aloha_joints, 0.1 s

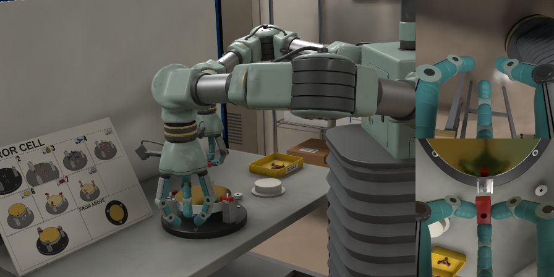R joints 106 51 -115 104 -110 90 -113, 486 -290 125, 0 0 -100, 73 -68 0, 17, tips 0 -19 133, 13 8 133, -13 8 132. L joints 112 42 -112 91 -104 100 -75, 534 263 210, 0 0 -100, 0 -100 0, 29, tips 0 23 146, 20 -11 147, -19 -11 147. Torso joints 429. Base. Camera 491 1294 647, 0 -96 -27, -100 2 -6
[1.963, 0.731, -1.960, 1.595, -1.818, 1.741, -1.317, 0.21, 0.000, 0.023, 0.146, 0.020, -0.011, 0.147, -0.019, -0.011, 0.147, 1.842, 0.882, -2.000, 1.823, -1.918, 1.567, -1.968, 0.12, 0.000, -0.019, 0.133, 0.013, 0.008, 0.133, -0.013, 0.008, 0.132, 0.429, 0.000, 0.000, 0.000]

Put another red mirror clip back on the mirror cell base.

[1.963, 0.731, -1.960, 1.595, -1.818, 1.741, -1.317, 0.21, 0.000, 0.023, 0.146, 0.020, -0.011, 0.147, -0.020, -0.011, 0.147, 1.833, 0.876, -1.999, 1.822, -1.921, 1.560, -1.959, 0.01, 0.000, -0.016, 0.131, 0.011, 0.004, 0.130, -0.012, 0.007, 0.132, 0.429, 0.000, 0.000, 0.000]
